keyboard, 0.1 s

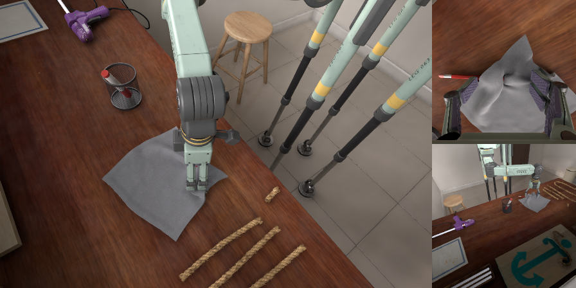R 3 543 285, -1 100 5, 9 5 -99, 95. Camera 1312, 8 84 54, 100 -10 0

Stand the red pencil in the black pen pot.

> r2 s1 i1 x7
